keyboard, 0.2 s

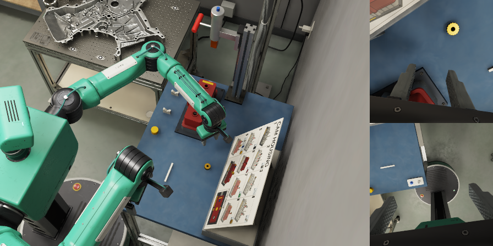R -117 1148 398, 0 100 0, -34 0 -94, 110. L 113 1544 763, 0 100 0, -87 0 -49, 47. Base. Camera 1672, 1 88 48, 100 -1 0

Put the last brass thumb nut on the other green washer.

L> a1 f13 s29 q16
